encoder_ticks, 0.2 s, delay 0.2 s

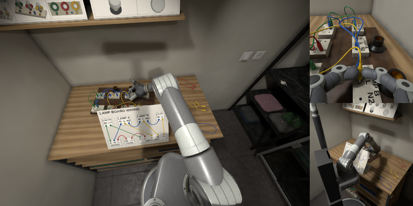R joints -38 73 -13 71 78 74 -67, 584 574 72, -13 88 -46, 99 15 1, 4, tips 0 -17 158, 30 128 154, 0 11 161, -30 129 153. Torso joints 838. Base. Head 16 55. Camera 10 176 876, 55 16 -82, 27 -96 0
1613,2874,1903,2851,2936,2888,1287,4,0,-17,158,30,128,154,0,11,161,-30,129,153,838,0,0,2048,2228,2675

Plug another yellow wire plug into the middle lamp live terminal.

1613,2878,1904,2847,2936,2888,1289,0,0,-12,156,30,128,153,0,3,157,-30,128,154,837,0,0,2048,2227,2675
